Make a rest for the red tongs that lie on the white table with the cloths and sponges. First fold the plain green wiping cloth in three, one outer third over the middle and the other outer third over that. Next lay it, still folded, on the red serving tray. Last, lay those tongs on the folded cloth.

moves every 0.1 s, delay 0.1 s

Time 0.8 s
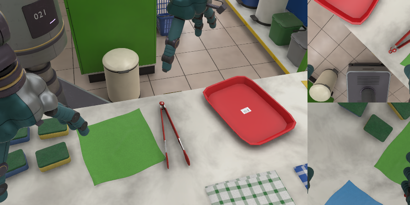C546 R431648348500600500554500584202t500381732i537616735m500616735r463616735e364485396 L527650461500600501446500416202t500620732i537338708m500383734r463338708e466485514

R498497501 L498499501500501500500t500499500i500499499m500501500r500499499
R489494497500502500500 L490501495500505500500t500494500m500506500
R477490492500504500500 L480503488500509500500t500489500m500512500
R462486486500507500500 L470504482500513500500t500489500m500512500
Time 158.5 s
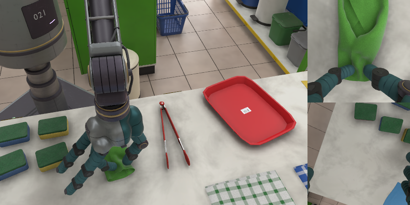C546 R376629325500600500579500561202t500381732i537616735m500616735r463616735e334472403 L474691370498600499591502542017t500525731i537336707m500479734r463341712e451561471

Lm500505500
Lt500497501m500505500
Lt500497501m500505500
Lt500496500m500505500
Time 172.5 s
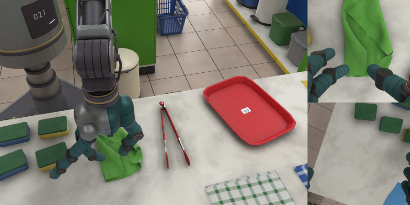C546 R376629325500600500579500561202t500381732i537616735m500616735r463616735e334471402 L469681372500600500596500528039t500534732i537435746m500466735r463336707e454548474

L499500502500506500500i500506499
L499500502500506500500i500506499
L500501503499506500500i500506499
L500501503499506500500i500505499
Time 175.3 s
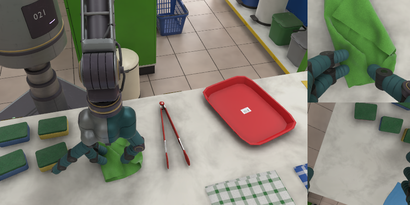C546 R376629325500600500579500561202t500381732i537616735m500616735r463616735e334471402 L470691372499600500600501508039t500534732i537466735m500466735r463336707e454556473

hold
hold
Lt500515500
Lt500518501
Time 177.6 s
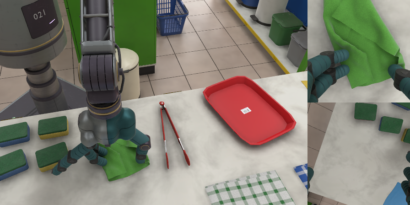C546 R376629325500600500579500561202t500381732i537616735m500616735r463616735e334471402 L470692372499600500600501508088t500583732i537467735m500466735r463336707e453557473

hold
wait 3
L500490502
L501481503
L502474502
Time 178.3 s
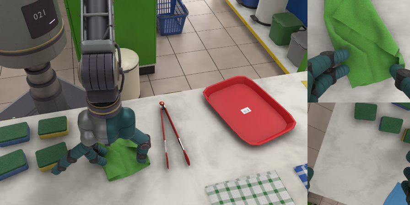C546 R376629325500600500579500561202t500381732i537616735m500616735r463616735e334471402 L470690372499600500600501508090t500585732i537467735m500466735r463336707e454556473

L502475503
L501484502
hold
hold
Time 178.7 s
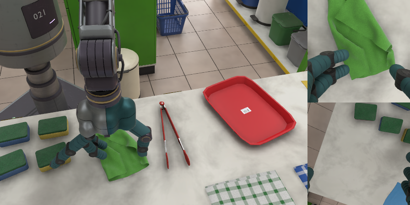C546 R376629325500600500579500561202t500381732i537616735m500616735r463616735e334471402 L470682373499600499600501508091t500585732i537467735m500466735r463336707e456549475

hold
L499498502
Lt500473500
hold
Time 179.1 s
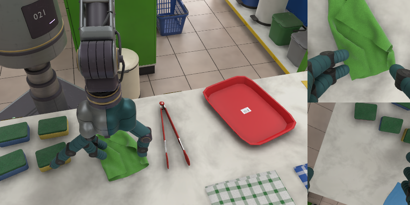C546 R376629325500600500579500561202t500381732i537616735m500616735r463616735e334471402 L470683373499600500600501508090t500584732i537467735m500466735r463336707e456549474

L500498502t500474499
Lt500482499
hold
hold
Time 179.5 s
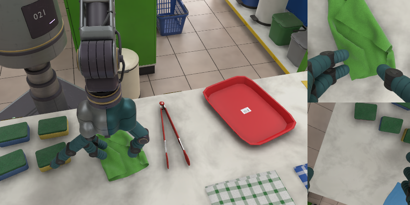C546 R376629325500600500579500561202t500381732i537616735m500616735r463616735e334471402 L470683373499600500600501508059t500553732i537467735m500466735r463336707e456549474

hold
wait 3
L501504508
L502511514
L503516515
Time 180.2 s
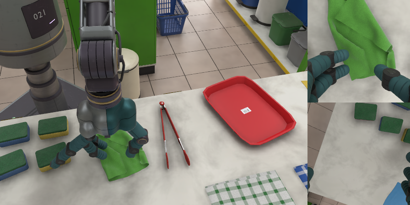C546 R376629325500600500579500561202t500381732i537616735m500616735r463616735e334471402 L471683373499600500600501508055t500550732i537467735m500466735r463336707e456549475

L502514511
L500511506
L499509504
L499505502
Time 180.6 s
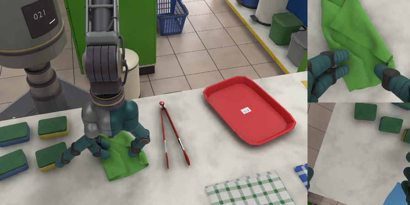C546 R376629325500600500579500561202t500381732i537616735m500616735r463616735e334471402 L471690377499600500600501508055t500550732i537467735m500466735r463336707e459550476

L500501502
hold
hold
Lt500518500
Lt500523501
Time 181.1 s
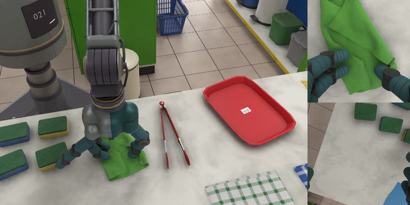C546 R376629325500600500579500561202t500381732i537616735m500616735r463616735e334471402 L471692377499600500600501508055t500550732i537467734m500466735r463336707e458552476

Lt500522500
hold
hold
Lt500503500
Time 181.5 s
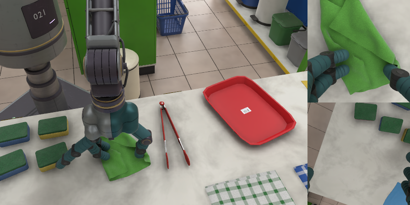C546 R376629325500600500579500561202t500381732i537616735m500616735r463616735e334471402 L471692377499600500600501508077t500572732i537467734m500467735r463336707e458552476

hold
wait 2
Lt500513500
hold
Lt500511500
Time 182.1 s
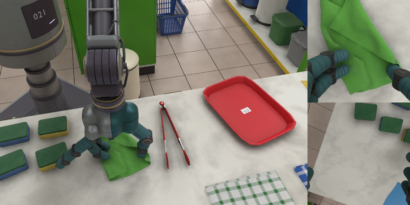C546 R376629325500600500579500561202t500381732i537616735m500616735r463616735e334471402 L471692377499600500600501508086t500581732i537467734m500467735r463336707e458552476

hold
hold
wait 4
Lt500508500
hold
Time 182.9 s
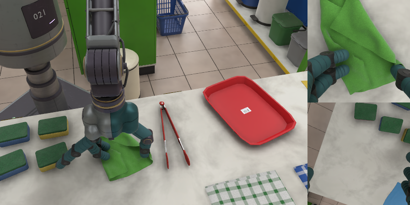C546 R376629325500600500579500561202t500381732i537616735m500616735r463616735e334471402 L471692377499600500600501508093t500588732i537467734m500467735r463336707e458552476

hold
hold
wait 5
L499491502
L499482501
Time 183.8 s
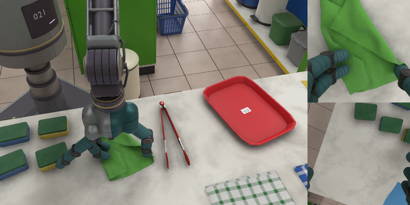C546 R376629325500600500579500561202t500381732i537616735m500616735r463616735e334471402 L471692377499600500600501508100t500595732i537467734m500467735r463336707e458552476

L499476500
L498477500
L499485501e500503499
Le498508497
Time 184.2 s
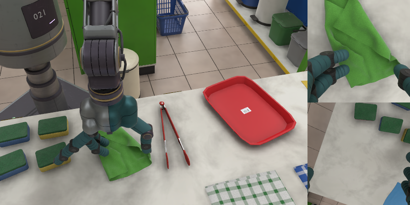C546 R376629325500600500579500561202t500381732i537616735m500616735r463616735e334471402 L471685377499600499600501508100t500595732i537466735m500467735r463336707e459546477

hold
hold
hold
hold
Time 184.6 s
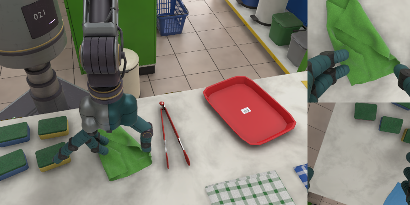C546 R376629325500600500579500561202t500381732i537616735m500616735r463616735e334471402 L471683377499600500600501508100t500595732i537466735m500466735r463336707e459546477

L504495501500499500500t500484500i500403494m500505500
L509494500500497500500t500479500i500369472
L513492500500497499500t500479500m500505500
L513493501500497499500t500485499m500505500
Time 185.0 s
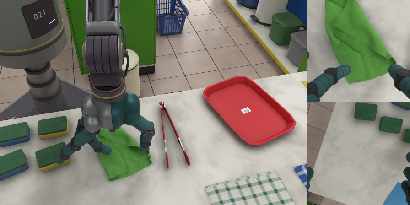C546 R376629325500600500579500561202t500381732i537616735m500616735r463616735e334471402 L474682377499600500599501511078t500577732i537346715m500471735r463336707e460547477

L512493501500497499500t500489500m500505500
L512494501500497499500t500489500
L512495501500497500500t500488500
L513496501500497499500t500488500
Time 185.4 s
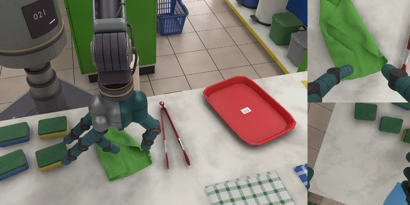C546 R376629325500600500579500561202t500381732i537616735m500616735r463616735e334471402 L478680376500600500599500515061t500565732i537338708m500476735r463336707e460547477

L513496501500497499500t500488500
L512497501499496499500t500488500
L513497501499496500500t500487500
L514498501499497500500t500487500
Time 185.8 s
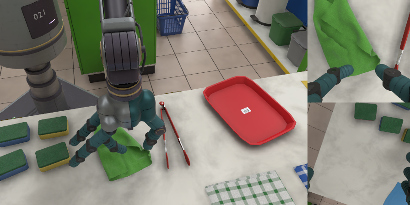C546 R376629325500600500579500561202t500381732i537616735m500616735r463616735e334471402 L484680376500600500598500520046t500551732i537338708m500476735r463336707e460549477

L513498501500497500500t500487500
L512499501500497499500t500487500
L512500501500497499500t500487500
L513499501500497499500t500497499i500499498m500504499
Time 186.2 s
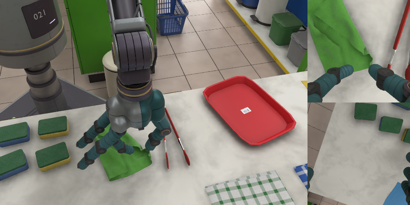C546 R376629325500600500579500561202t500381732i537616735m500616735r463616735e334471402 L489680376499600500597501524031t500535732i537338708m500476735r463336707e459553477

L513499501500497499500t500492497i500502502m500514495r500507506
L513499501499497499500t500495500i500498498m500499500r500499500
L513499502499497499500t500494499i500497497m500504499r500502502
L512499503499497499500t500501501i500495495m500492502r500496497
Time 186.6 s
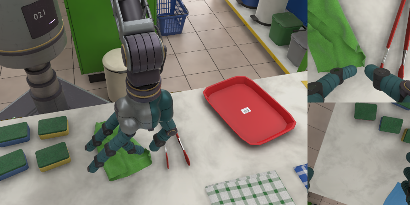C546 R376629325500600500579500561202t500381732i537616735m500616735r463616735e334471402 L495681376499600500596501528017t500527731i537341711m500482733r463338709e458558476

L506499503t500500501i500494494
L502499502500499499500i500494494
Li500496496m500498501
hold
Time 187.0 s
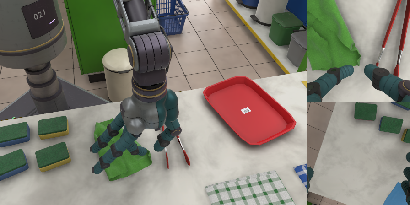C546 R376629325500600500579500561202t500381732i537616735m500616735r463616735e334471402 L498681376500600500595500530022t500527732i537342712m500476734r463336707e457560476

Li500496496
L499502503t500499500i500493493m500501500
L499510502499500500500t500496498i500494494m500506498r500502501
L498516502498500500500t500498500i500492493m500502500r500500499
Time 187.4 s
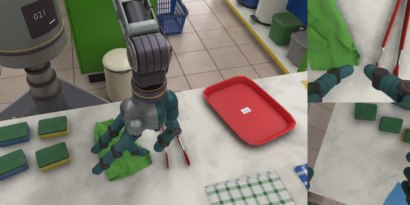C546 R376629325500600500579500561202t500381732i537616735m500616735r463616735e334471402 L498682376500600500595500530021t500526732i537344714m500477734r463336707e457561475

L498518503t500497499i500493494m500504499r500501501
L498515503t500494498i500498498m500508497r500507506
L499511502t500500501i500494494m500499501r500499500
L498507502498500499500t500502501i500494494
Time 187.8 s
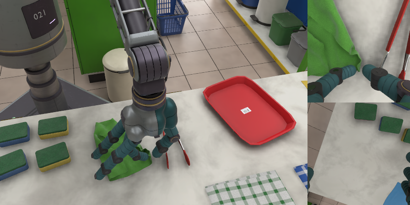C546 R376629325500600500579500561202t500381732i537616735m500616735r463616735e334471402 L498689375500600499595501531010t500522730i537343713m500484732r463340711e456566475

Li500494494
Li500494494
L499496503
Li500489491r500498498
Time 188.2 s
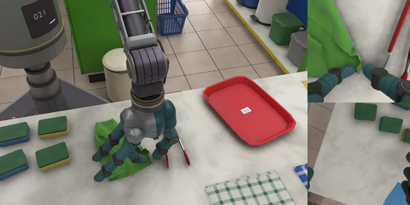C546 R376629325500600500579500561202t500381732i537616735m500616735r463616735e334471402 L497691375501600497595500531017t500524732i537344714m500479735r463337708e457565476

hold
Li500494494
L499498504i500498498r500497497
Li500497497
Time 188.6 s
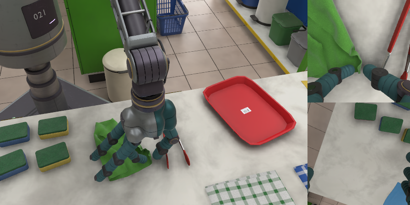C546 R376629325500600500579500561202t500381732i537616735m500616735r463616735e334471402 L497691375501600497595500530017t500524732i537339709m500479735r463338709e457565476

hold
hold
L499497503t500495500i500497497m500505500r500497497
hold
Lt500495500m500505500
